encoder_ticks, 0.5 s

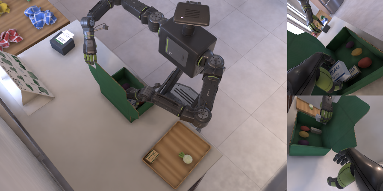R joints 84 90 -79 106 117 -61 -41, 413 -371 951, 5 6 -100, 62 78 8, 51, tips 15 14 124, 21 80 125, 4 80 125, -13 81 122, -28 82 110. L joints 87 32 -85 105 92 -56 -23, 441 -11 920, 17 0 -99, 3 100 0, 47, tips 15 -15 124, 21 -77 125, 4 -78 125, -13 -77 122, -27 -74 109. Torso joints 355. Base. Camera 1019 652 2506, -36 -35 -87, -72 70 1
3001,3067,1151,3254,3378,1355,1586,51,15,14,124,21,80,125,4,80,125,-13,81,122,-28,82,110,3036,2410,1076,3244,3098,1416,1788,47,15,-15,124,21,-77,125,4,-78,125,-13,-77,122,-27,-74,109,355,0,0,2048

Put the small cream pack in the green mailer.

2999,3066,1149,3257,3376,1359,1587,51,15,14,124,21,79,125,4,79,125,-13,81,122,-28,82,110,2995,2259,1037,3162,2997,1459,1867,33,15,-30,122,20,-69,124,4,-73,124,-12,-76,121,-27,-74,109,357,0,0,2048
